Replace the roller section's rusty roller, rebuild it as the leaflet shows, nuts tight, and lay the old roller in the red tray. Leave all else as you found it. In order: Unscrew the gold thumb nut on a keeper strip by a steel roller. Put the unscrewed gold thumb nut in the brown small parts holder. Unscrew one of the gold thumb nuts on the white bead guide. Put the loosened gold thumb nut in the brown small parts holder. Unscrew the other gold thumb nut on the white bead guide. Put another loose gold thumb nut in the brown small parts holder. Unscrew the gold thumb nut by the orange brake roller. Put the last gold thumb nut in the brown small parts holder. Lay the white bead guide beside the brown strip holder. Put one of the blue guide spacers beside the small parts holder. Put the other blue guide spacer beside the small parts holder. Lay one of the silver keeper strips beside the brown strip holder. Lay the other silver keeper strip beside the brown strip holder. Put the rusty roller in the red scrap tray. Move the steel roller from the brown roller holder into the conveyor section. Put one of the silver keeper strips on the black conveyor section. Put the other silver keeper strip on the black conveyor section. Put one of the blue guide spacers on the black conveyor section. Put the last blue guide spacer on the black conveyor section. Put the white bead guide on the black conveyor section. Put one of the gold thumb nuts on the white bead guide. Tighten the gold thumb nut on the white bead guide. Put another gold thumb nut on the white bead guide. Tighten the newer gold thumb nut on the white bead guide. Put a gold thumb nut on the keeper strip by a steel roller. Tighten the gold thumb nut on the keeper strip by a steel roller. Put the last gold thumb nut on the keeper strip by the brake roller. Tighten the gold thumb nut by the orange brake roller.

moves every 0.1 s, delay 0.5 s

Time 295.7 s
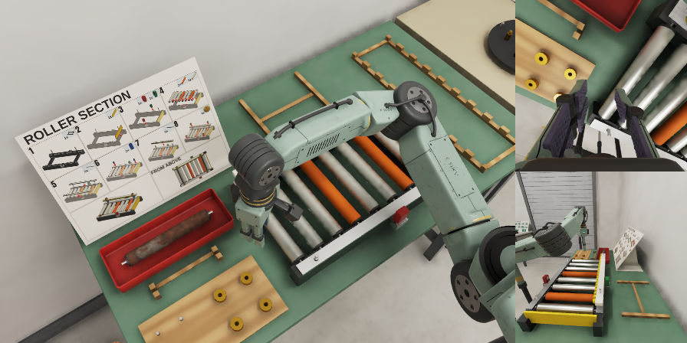C557 R494707348501600500537500593038e568669396

R500529498500487500500
R500517500500493500500
R500506501500497501500
hold
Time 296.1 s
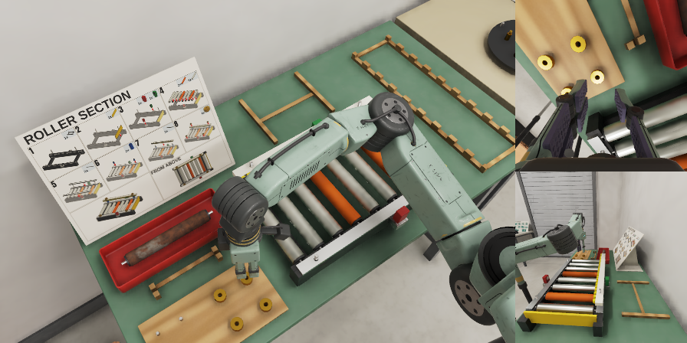C557 R488718335500600500485500599038e557672391

R500500500
hold
hold
R500502500
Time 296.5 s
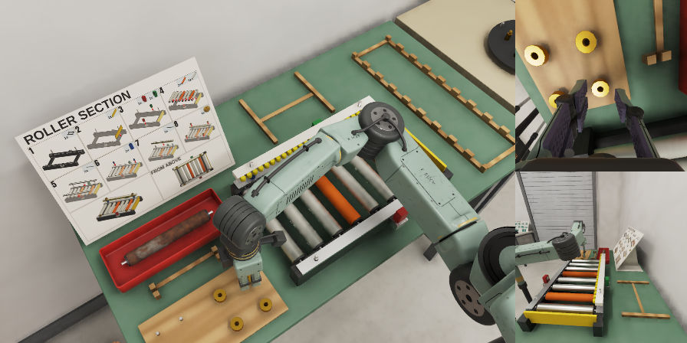C557 R488728334501600501468500595038e555680392

R500504500
R500507499e500501500
R500509499
R500510499
R499509499
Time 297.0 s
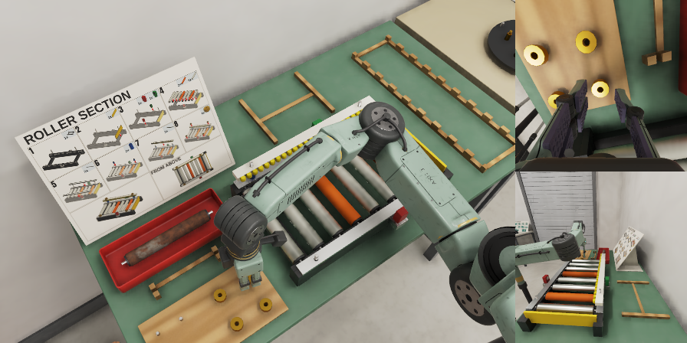C557 R488728334500600501468499595038e555680392

R499508499
R500505500
R500503500
hold
